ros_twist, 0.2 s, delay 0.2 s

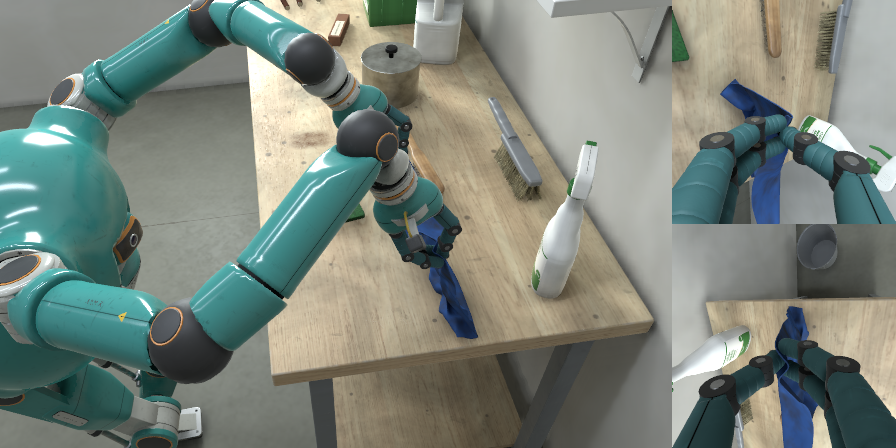R 657 -266 1109, 43 -1 -90, -90 0 -43, 0, tips 0 -7 146, 12 3 148, -12 4 148. L 653 -34 1112, 60 0 -80, 80 0 60, 0, tips 0 5 144, 12 -6 146, -12 -5 146. Camera 456 -804 1743, 8 70 -71, 99 -14 -3

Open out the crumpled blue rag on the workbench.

right_twist: {linear: {x: -0.132, y: -0.011, z: -0.170}, angular: {x: -0.02, y: -0.03, z: 0.03}}
right_gripper: {position: 0.001}
right_thumb: {thumb_x: 0.000, thumb_y: 0.000, thumb_z: 0.000}
right_index: {index_x: 0.000, index_y: 0.000, index_z: 0.000}
right_middle: {middle_x: 0.000, middle_y: 0.000, middle_z: 0.000}
left_twist: {linear: {x: -0.126, y: -0.005, z: -0.174}, angular: {x: 0.03, y: 0.11, z: 0.00}}
left_gripper: {position: 0.000}
left_thumb: {thumb_x: 0.000, thumb_y: 0.000, thumb_z: 0.000}
left_index: {index_x: 0.000, index_y: 0.000, index_z: 0.000}
left_middle: {middle_x: 0.000, middle_y: 0.000, middle_z: 0.000}
